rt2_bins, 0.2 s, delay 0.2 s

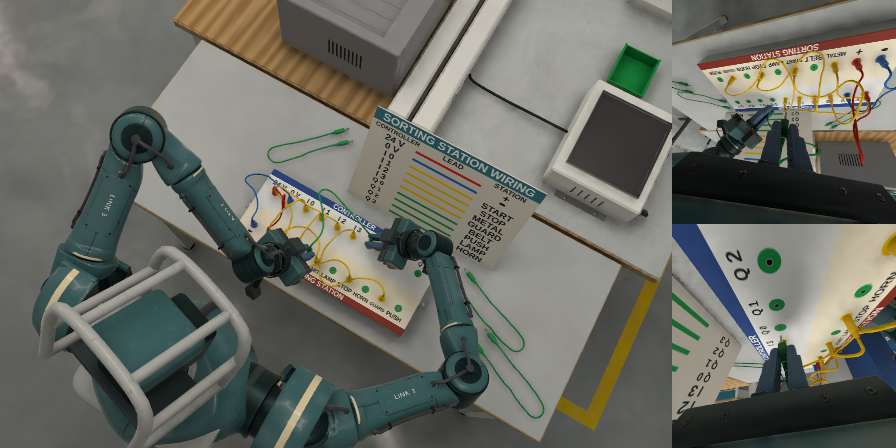R 486 -155 97, -6 65 -76, -100 -9 0, 10. L 354 -54 247, 48 -23 -85, 42 91 0, 10. Base. Camera 110 -253 1511, 25 13 -96, 49 -87 1

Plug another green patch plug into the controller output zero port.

0 128 128 127 128 128 128 255 128 130 118 128 128 129 255 128 128 128
